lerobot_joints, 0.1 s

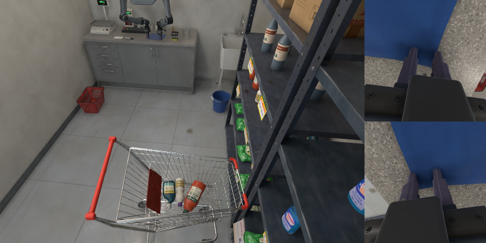R joints -17 13 -30 93 -6 -73 -44, 248 -124 928, 0 -1 -100, 99 -13 0, 27. L joints -7 12 -38 88 -18 -74 -41, 274 73 933, 0 0 -100, -99 13 0, 27. Torso joints 760. Base. Camera -2777 -770 2093, 73 7 -68, 11 -99 1
{"right_j1.pos": -16.9, "right_j2.pos": 12.7, "right_j3.pos": -30.3, "right_j4.pos": 93.3, "right_j5.pos": -5.9, "right_j6.pos": -72.6, "right_j7.pos": -44.4, "right_grip.pos": 29, "left_j1.pos": -7.2, "left_j2.pos": 11.9, "left_j3.pos": -38.2, "left_j4.pos": 87.9, "left_j5.pos": -17.8, "left_j6.pos": -74.3, "left_j7.pos": -41.1, "left_grip.pos": 28, "t1.pos": 760.3, "forward.pos": 0.0, "left.pos": 0.0, "turn_left.pos": 0.0}

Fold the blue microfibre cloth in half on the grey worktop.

{"right_j1.pos": -16.6, "right_j2.pos": 12.6, "right_j3.pos": -30.5, "right_j4.pos": 92.3, "right_j5.pos": -5.9, "right_j6.pos": -71.8, "right_j7.pos": -44.4, "right_grip.pos": 29, "left_j1.pos": -7.2, "left_j2.pos": 12.0, "left_j3.pos": -38.3, "left_j4.pos": 87.8, "left_j5.pos": -17.7, "left_j6.pos": -74.2, "left_j7.pos": -41.1, "left_grip.pos": 28, "t1.pos": 760.3, "forward.pos": -0.1, "left.pos": 0.1, "turn_left.pos": 0.0}
